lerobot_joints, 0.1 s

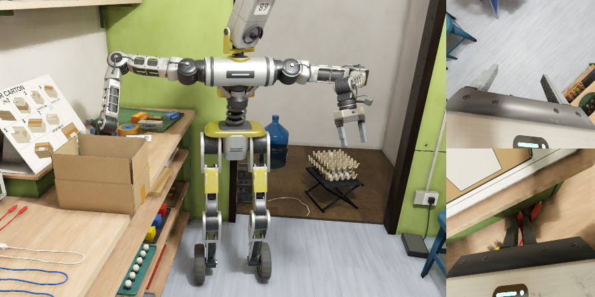R joints 47 103 -95 102 51 -65 138, 156 -657 22, -25 -56 -79, -91 41 0, 12. L joints 41 86 -40 124 67 -80 63, 407 399 179, 38 17 -91, 42 -91 1, 90. Torso joints 437. Base. Camera 1659 -185 675, -92 7 -38, 7 100 1
{"right_j1.pos": 47.1, "right_j2.pos": 102.7, "right_j3.pos": -95.1, "right_j4.pos": 102.1, "right_j5.pos": 50.8, "right_j6.pos": -64.9, "right_j7.pos": 137.6, "right_grip.pos": 11, "left_j1.pos": 41.2, "left_j2.pos": 86.1, "left_j3.pos": -40.0, "left_j4.pos": 123.9, "left_j5.pos": 66.6, "left_j6.pos": -80.4, "left_j7.pos": 62.7, "left_grip.pos": 82, "t1.pos": 436.7, "forward.pos": 0.0, "left.pos": 0.0, "turn_left.pos": 0.0}

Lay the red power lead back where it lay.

{"right_j1.pos": 47.4, "right_j2.pos": 103.3, "right_j3.pos": -94.1, "right_j4.pos": 104.2, "right_j5.pos": 50.8, "right_j6.pos": -66.9, "right_j7.pos": 138.0, "right_grip.pos": 9, "left_j1.pos": 41.2, "left_j2.pos": 86.1, "left_j3.pos": -40.0, "left_j4.pos": 123.9, "left_j5.pos": 66.6, "left_j6.pos": -80.4, "left_j7.pos": 62.7, "left_grip.pos": 82, "t1.pos": 436.7, "forward.pos": 0.0, "left.pos": 0.0, "turn_left.pos": 0.0}
